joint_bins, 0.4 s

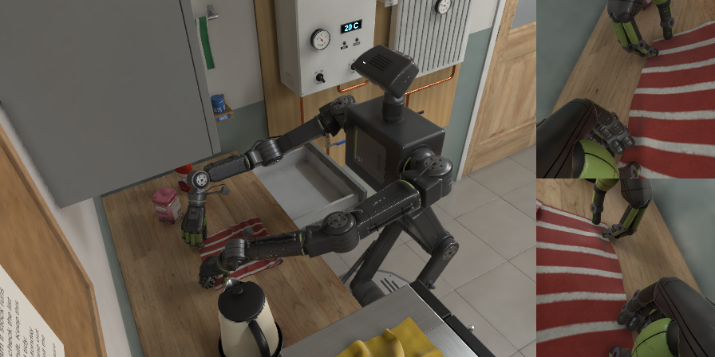R joints 62 20 -37 46 67 -70 -45, 660 -185 926, 1 0 -100, 61 79 1, 24, tips 15 27 125, 21 66 125, 4 66 125, -13 67 122, -27 69 110. L joints 81 4 -95 33 108 -46 -30, 669 6 925, 0 0 -100, -63 78 0, 15, tips 15 -34 123, 21 -63 124, 4 -64 125, -12 -62 121, -28 -64 109. Torso joints 469. Base. Camera 802 875 2002, -29 -73 -62, -90 43 -9

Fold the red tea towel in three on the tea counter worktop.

132 126 125 123 125 126 129 21 128 140 125 128 124 127 128 125 127 128 123 128 128 123 128 128 122 129 117 129 121 123 8 129 123 127 128 132 127 128 131 127 128 129 128 128 129 128 128 128 128 128
